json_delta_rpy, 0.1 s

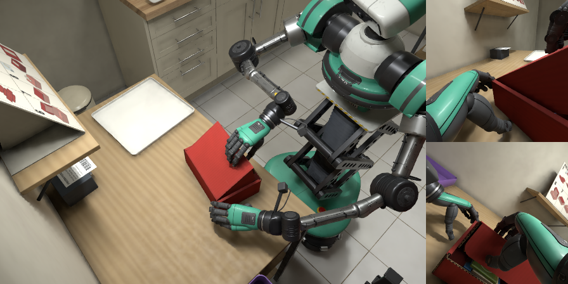R 543 17 961, 45 4 -89, 89 8 46, 49, tips 15 13 125, 21 78 126, 4 78 125, -13 74 122, -27 76 109. L 639 90 865, 3 -66 -75, -85 38 -37, 84, tips 15 2 124, 21 -97 126, 4 -96 126, -12 -96 122, -28 -96 107. Base. Camera 887 446 1785, -30 -52 -80, -85 53 -3

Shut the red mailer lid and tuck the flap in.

{"right": {"position": {"x": -3.6, "y": 0.7, "z": -6.3}, "rotation": {"roll": -0.1, "pitch": -1.1, "yaw": 0.5}, "grip": 0.50}, "left": {"grip": 0.86}}
